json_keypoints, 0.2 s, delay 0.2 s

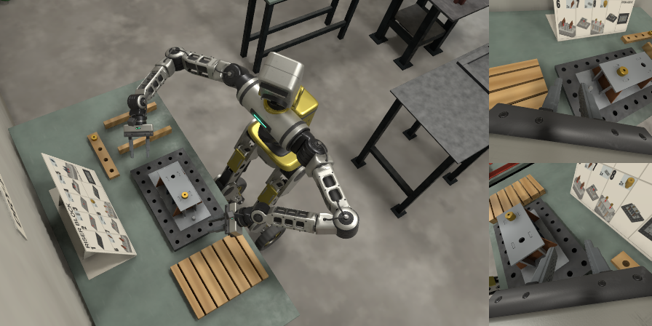R 508 -239 127, 44 67 -59, 84 -55 0, 49. L 468 174 142, 61 -50 -61, -63 -78 0, 30. Base. Camera 910 611 1658, -40 -32 -86, -76 63 12
{"right": {"points": [454.9, -319.6, 198.4, 478.9, -219.9, 127.2, 536.3, -257.5, 127.0]}, "left": {"points": [394.0, 234.1, 216.0, 452.1, 155.1, 142.6, 483.2, 193.7, 142.4]}, "base": [0.0, 0.0, 0.000]}

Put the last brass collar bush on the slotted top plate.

{"right": {"points": [461.6, -404.0, 176.7, 507.6, -312.9, 105.6, 553.4, -359.8, 105.4]}, "left": {"points": [394.1, 234.0, 215.9, 452.3, 155.1, 142.5, 483.3, 193.7, 142.2]}}
